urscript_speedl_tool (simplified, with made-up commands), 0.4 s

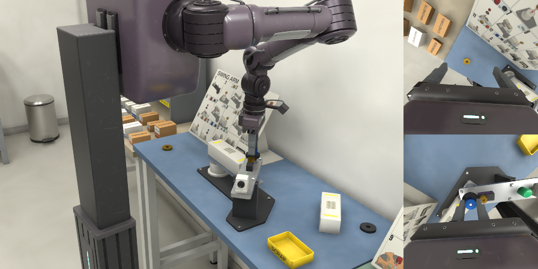R 153 589 1234, 0 100 0, -32 0 -95, 26. L -89 519 1683, 0 100 -1, 86 0 -51, 110. Base. Camera 772, 0 40 92, 100 1 0

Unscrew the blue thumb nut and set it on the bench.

right: speedl(in_tool([0.000, 0.000, 0.000, -0.01, 0.00, -1.96]), a=5)
right: rq_move(255)
left: speedl(in_tool([0.000, 0.000, 0.000, 0.00, 0.00, 0.00]), a=5)
left: rq_move(0)
set_base([0.000, 0.000, 0.000])
